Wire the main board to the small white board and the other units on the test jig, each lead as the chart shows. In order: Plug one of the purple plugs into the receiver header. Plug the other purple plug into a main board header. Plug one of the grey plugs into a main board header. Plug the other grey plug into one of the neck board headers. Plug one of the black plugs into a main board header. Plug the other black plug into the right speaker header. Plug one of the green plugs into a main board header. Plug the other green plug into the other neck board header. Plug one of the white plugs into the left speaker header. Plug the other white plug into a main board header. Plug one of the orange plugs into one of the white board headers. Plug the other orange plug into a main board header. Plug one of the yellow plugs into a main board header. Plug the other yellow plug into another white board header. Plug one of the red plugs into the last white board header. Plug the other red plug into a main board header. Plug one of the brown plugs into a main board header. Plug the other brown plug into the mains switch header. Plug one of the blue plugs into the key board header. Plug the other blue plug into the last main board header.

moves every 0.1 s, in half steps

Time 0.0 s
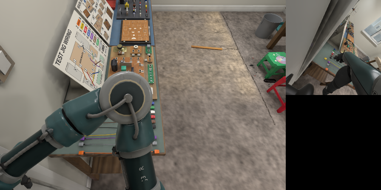C555 R421637282500600500498500600096t515488623i521606624m504606625r487607622l472604602e492572299

R499500498
Rm500498500
Ri498500500m500481499r500489501l500498501
Ri496500500m500456485r500458494l502476507
Ri495500500m502446462r502437467l506446496
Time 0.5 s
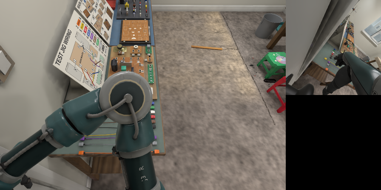C555 R421637282500600500498500600085t515488623i518605624m504571617r487576620l473588608e492572299

Rm502460457r503450448l507440468
Ri498500500m502483470l505463455
Rl501490465
Rm500499494l500500486
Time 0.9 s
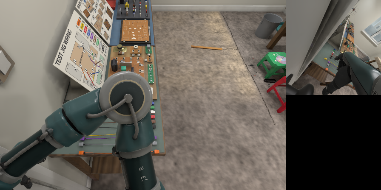C555 R421637282500600500498500600072t515488623i515605624m506543578r490539571l478538564e492572299

Rm500500495r500501495l500501495
Rl500501497 B500496500
B500485500
B500471500
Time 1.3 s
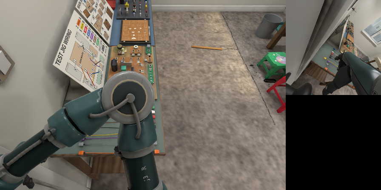C555 R424637282501600500498500600072t515488623i515606624m506543574r490540566l478539560e494572299

B500459500
B500452499
B500452499
B500459500
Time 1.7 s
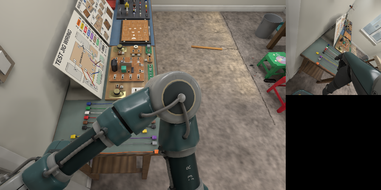C555 R446636283500600500499500600072t515488623i515606624m506543574r490540566l478540560e514572299

B500470500
B500484500
B500495502
B499499507
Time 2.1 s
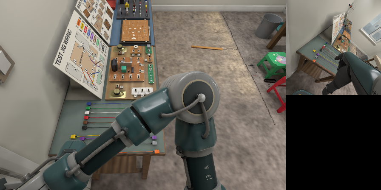C555 R452637283500600500498500600072t515488623i515606624m506543574r490540566l478540560e522572299

B498495513
B497489520
B497484526
B496480533
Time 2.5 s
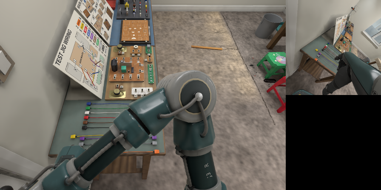C555 R453637279500600500491500600072t515488623i515606624m506543574r490540566l478540560e522572299

B496477540
B495474546
B495471551
B494468556
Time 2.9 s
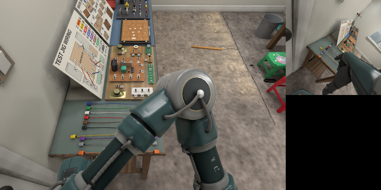C555 R456637270500600500477500597072t515488623i515606624m506543574r490540566l478540560e522572300

B494465561
B493462565
B493460569
B493458573
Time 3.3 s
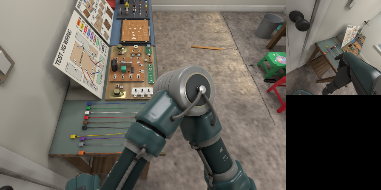C555 R464637259500600500458500591072t515488623i515606624m506543574r490540566l478540560e522572302

B493456577
B493455579
B493454581
B493453582
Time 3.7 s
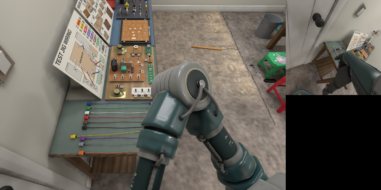C555 R475637248500600500437500578072t515488623i515606624m506543574r490540566l478540560e521572304

B493452584
B493452584
B493453584
B493453582
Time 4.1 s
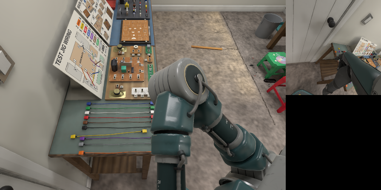C555 R489637240500600500419500559072t515488623i515606624m506543574r490540566l478540560e519572305

B493454581
B492455579
B493456577
B493458574
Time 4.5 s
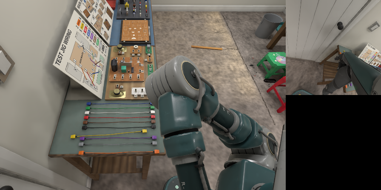C555 R504637236500600500408500538072t515488623i515606624m506543574r490540566l478539560e518572306

B493460571
B493462567
B494464563
B495467557
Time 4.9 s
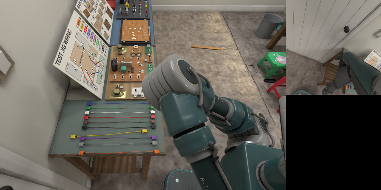C555 R517637235500600500402500519072t515488623i515606624m506543574r490540566l478539560e516572307

B495470552
B495474547
B495477541
B496481534
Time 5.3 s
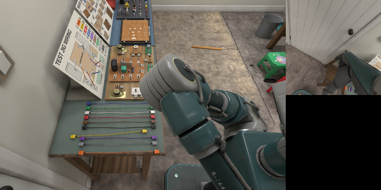C555 R526637236500600500400500505072t515488623i515606624m506543574r490540566l478540560e515572307

B496484528
B497488522
B498492515
B499495508
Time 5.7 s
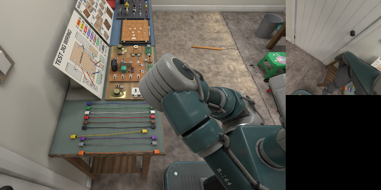C555 R530637237500600500400500499072t515488623i515606624m506543574r490540566l478539560e514572307

hold
hold
hold
hold
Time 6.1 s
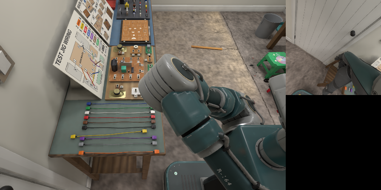C555 R530637237500600500400500499072t515488623i515606624m506543574r490540566l478539560e514572308

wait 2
R502494499
R502486499e500486500
R502474499e498472501
R503464501e497464499
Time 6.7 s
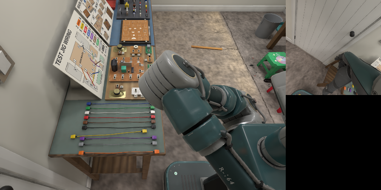C555 R530633237500600500400500499072t515488623i515606624m506543574r490540566l478539560e515569308

R503458501e498458501
R502448499e502454503
R502450499e502456503
R502452499e501458502
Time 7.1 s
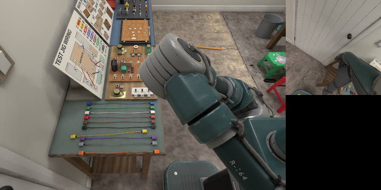C555 R530623237500600500400500499072t515488623i515606624m506543574r490540566l478539560e515559308

R502456499e500458500
R503458498e500458500
R503462498e499462498
R502460499e498462501
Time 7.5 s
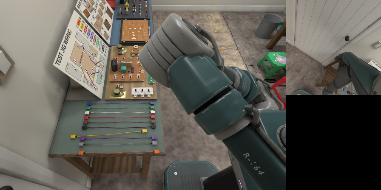C555 R530613237500600500400500499072t515488623i515606624m506543574r490540566l478539560e515550308

R503462501e498462501
R503460501e498460501
R502460499e500458500
R502458499e500458500
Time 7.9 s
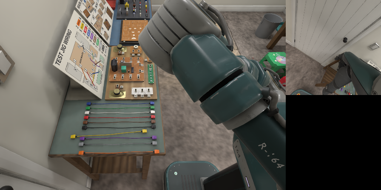C555 R530605237500600500400500499072t515488623i515606624m506543574r490540566l478540560e515541308

R502458499e500458500
R502456499e498458501
R502456499e498458501
R504458500e500458500
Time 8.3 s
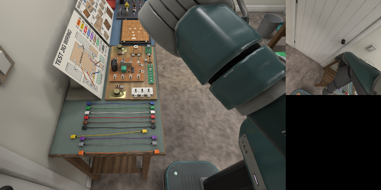C555 R530595237500600500400500499072t515488623i515606624m506543574r490540566l478540560e515532308

R504460500e500460500
R502464499e497462499
R502472499e496464498
R502484499
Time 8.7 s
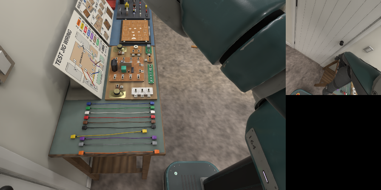C555 R530588237500600500400500499072t515488623i515606624m506543574r490540566l478539560e515523308

hold
hold
hold
hold
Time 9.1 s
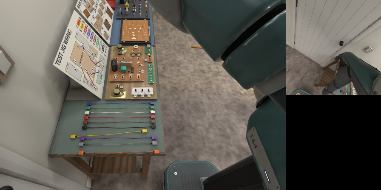C555 R530587237500600500400500499072t515488623i515606624m506543574r490540566l478540560e515523308

B500499500
B498493500
B495484500
B493474501
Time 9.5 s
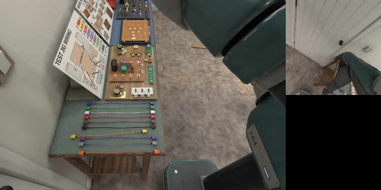C555 R531587240500600500400500499072t515488623i515606624m506543574r490540566l478540560e515523311

B490464501
B488456501
B486451501
B486447502
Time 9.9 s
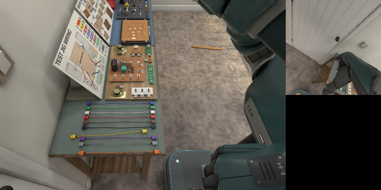C555 R537587261500600500400500499072t515488623i515606624m506543574r490540566l478540560e520522329

B485445502
B485445502
B485447502
B487451502
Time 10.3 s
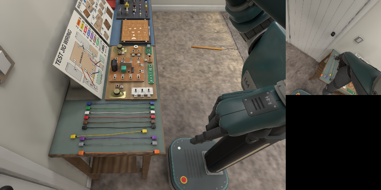C555 R543587285500600500400500498072t515488623i515606624m506543574r490540566l478540560e526523352

B488456501
B490463501
B492472501
B495482501
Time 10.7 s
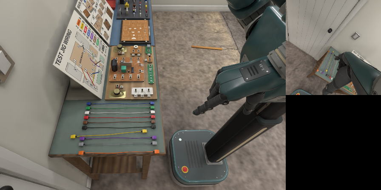C555 R547587300500600500400500498072t515488623i515606624m506543574r490540566l478540560e530523369

B498491500
hold
hold
hold
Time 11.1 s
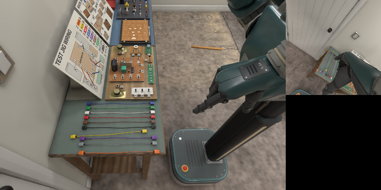C555 R547587300500600500400500498072t515488623i515606624m506543574r490540566l478540560e531523371

hold
hold
hold
hold
hold
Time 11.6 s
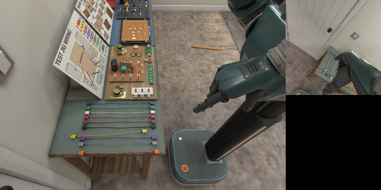C555 R547587301500600500400500498072t515488623i515606624m506543574r490540566l478540560e531522371

hold
R502500496497500499500
R500500488492500498500
R496500481486500496500
R493500472480498493500
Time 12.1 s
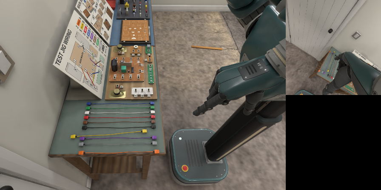C555 R547587298502600494400502498072t515488623i515606624m506543574r490540566l478539560e530524372

R491500461473498490500e481518515
R489498453468498488500
R486494448462498487500e476530523
R483488443456498484500
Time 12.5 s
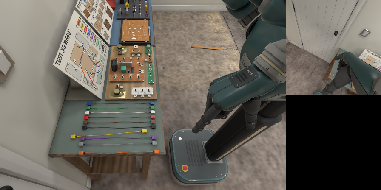C555 R544586288511595471401509495072t515488623i515606624m506543574r490540566l478540560e525529375

R479482440452498481500e472540532
R475474441447498480500
R473468442444496479500e469552539
R471464445442494480500e470556540
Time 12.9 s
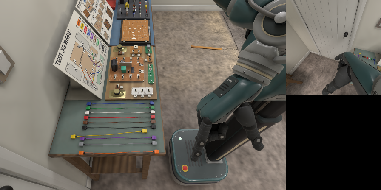C555 R539580273525575439403521487072t515488623i515606624m506543574r490540566l478540560e519539382

R468460452440494479500e471564542
R465458463440492479500e473572546
R463456475441490481500e477576548
R463458489442486483500e481578548
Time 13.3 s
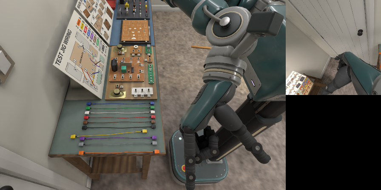C555 R531570264538538415408525470072t515488623i515606624m506543574r490540566l478540560e514553391

R466464501444484486500e487580549
R469474514448482493500e491582549
R473484525451478503500e497578548
R477498536457476513500e503572549
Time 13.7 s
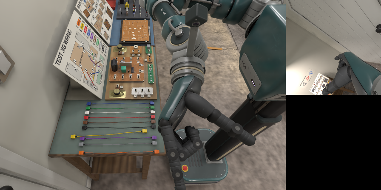C555 R524562267551502414415514449072t515488623i515606624m506543574r490540566l478540560e512569401

R485518541467474523500
R493536543476474535500
R497556543485474546500
R502572543495476551500
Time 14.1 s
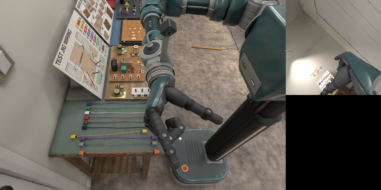C555 R522569277567502426427483434072t515488623i515606624m506543574r490540566l478540560e514580410

R503588545503476554500
R501600546510474554500
R496610549516474551500
R492616551519476549500
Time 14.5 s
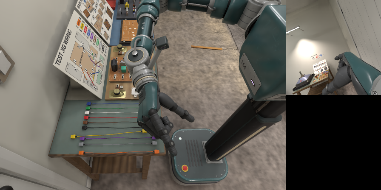C555 R522592288573534441452463420072t515488623i515606624m506543574r490540566l478540560e515576415

R489618557524476546500
R488618563528478541500
R485612566530478536500
R482604568530478531500
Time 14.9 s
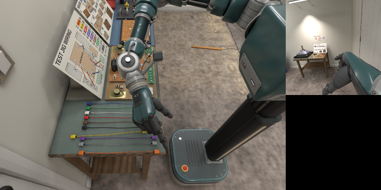C555 R519619303566565462478469408072t515488623i515606624m506543574r490540566l478540560e516571416

R481596567530480529500
R481586564530484524500
R484572560527486519500
R488558555522488515500e508572534
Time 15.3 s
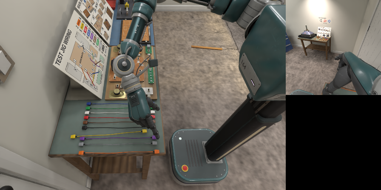C555 R514639319556582486494487401072t515488623i515606624m506543574r490540566l478540560e516567415

R488546546519490512500
R486540543518494511500
R495522524513494506500
R501514509506496503500
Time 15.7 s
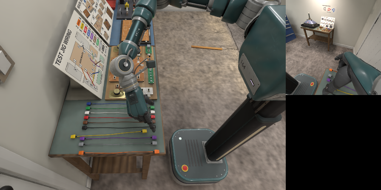C555 R511648329551586499501499400072t515488623i515606624m506543574r490540566l478539560e517575420

hold
R503500501501500502500
Re519594526
hold
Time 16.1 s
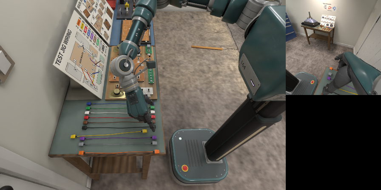C555 R511648329550587500501500400072t515488623i515606624m506543574r490540566l478539560e517575420

Re518596524
R501500497
hold
hold
R502504496t500505502i500495502r500500499l501500499
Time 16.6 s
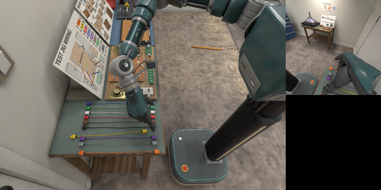C555 R511649329550587500501500400072t515488623i515605624m506543574r490540566l478539560e517575420

R504510495501500497500t500502501i500498501r499500500l501500500
R504520495t500507502i500493502r499500500
R504528495500500496500t500519503i500481503m500500497r500501498l500500498
R504534495500500496500t500505500i500497500m500500501r501500500l500499500
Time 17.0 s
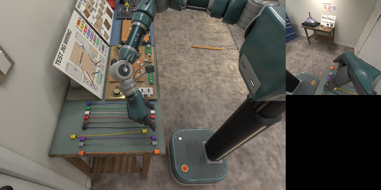C555 R512654328553585501502500400049t515502626i515588628m506543573r490540565l479540558e517578418

R505538493500500496500t500502499i500501498m500500501
R505540493501500495500i500504497r500500501l500500501
R505538493500500493500t500503499i500498498
R504538491499500494500i500499499
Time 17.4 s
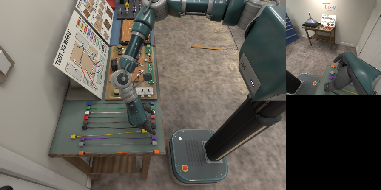C555 R512662327557582501502500400051t515501625i516590626m506543574r490540566l478539559e516585415

R505538493500500496500t500506500i500495500
R505540493501500495500t500505500
R503540494501500495500t500508500i500493500
R503540494501500495500t500511500i500490500
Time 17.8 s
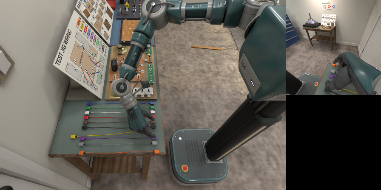C555 R513671326560580501502500400040t515509624i516584625m506543574r490540566l478539559e516592411

R503540494499500494500t500505500i500495500
R505540493499500494500t501518498i501481498m500500498r500500498l501500498
R505540493501500495500t500501500i500497500m501500500r500500501l501500500
R504534495501500495500t499504500i499496500m500500501r500500501
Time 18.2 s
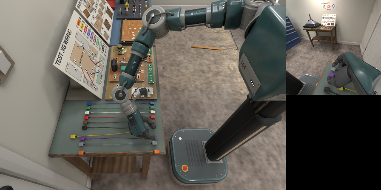C555 R513678325564577501502500400020t516521624i516570625m506543573r490540565l479539558e516600407

R504528495t499501501i499497501m500500501r500500501l500500501
R504520495499500498500t500507500i500496500
R504514495t500505500i500495500
R502508496t500505500
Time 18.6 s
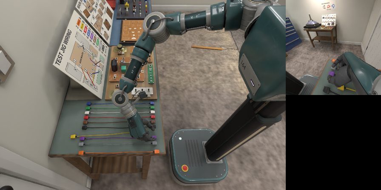C555 R514684324566576501502499400016t515524624i515568626m506543574r490540566l479539559e517604404

Rt501509498i501489498m500500499r500500499l500500499
Rt500501500i500499500m500501500r499500500l500500501
Rt499500500r499500500l500500501
R502498499502500499500t499498501m500500501r500500501
